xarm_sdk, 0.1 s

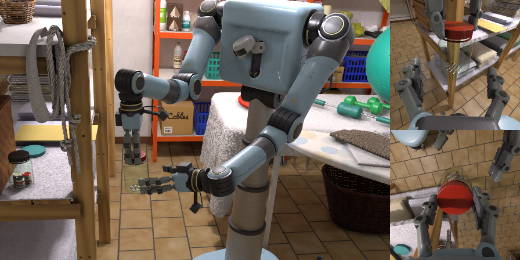R 575 -113 184, -3 7 -100, 80 60 2, 61. L 565 -52 132, 15 -96 -24, -99 -15 1, 104. Camera 1371 669 731, -75 -54 -38, -60 80 6
right.set_servo_cartesian([574.8, -112.8, 183.6, 179.0, -3.9, 126.8])
right.set_gripper_position(497)
left.set_servo_cartesian([564.7, -52.5, 132.4, 176.5, -76.3, -77.7])
left.set_gripper_position(850)

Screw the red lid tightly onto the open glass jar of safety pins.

right.set_servo_cartesian([574.5, -111.6, 185.2, 178.8, -3.8, 126.7])
right.set_gripper_position(327)
left.set_servo_cartesian([564.7, -54.1, 132.7, 176.9, -76.8, -77.8])
